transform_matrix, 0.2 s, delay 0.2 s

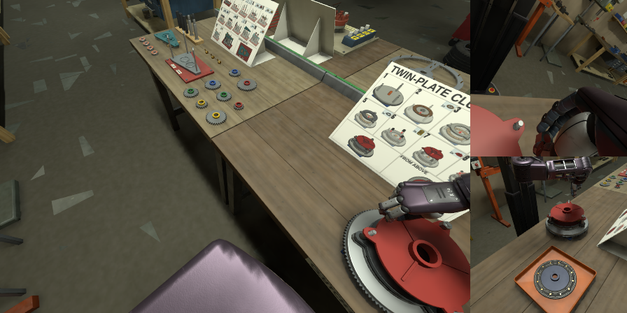R 445 -69 1020, -1 1 -100, -65 76 1, 10, tips 12 28 104, 20 48 105, 5 52 105, -9 36 47, -18 35 43. Base. Head 50 55. Camera 98 53 1434, 37 44 -82, 77 -64 0
matrix: -0.760 -0.650 -0.006 0.445 -0.650 0.760 0.007 -0.069 0.000 0.009 -1.000 1.020; gripper: 0.010; thumb: 0.012 0.028 0.104; index: 0.020 0.048 0.105; middle: 0.005 0.052 0.105; ring: -0.009 0.036 0.047; little: -0.018 0.035 0.043
base: 0.000 0.000 0.000
head: 0.872 0.959

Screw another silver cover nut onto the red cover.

matrix: -0.643 -0.766 -0.015 0.438 -0.766 0.643 0.003 -0.122 0.007 0.014 -1.000 1.020; gripper: 0.000; thumb: 0.012 0.037 0.101; index: 0.019 0.046 0.105; middle: 0.005 0.045 0.102; ring: -0.009 0.037 0.046
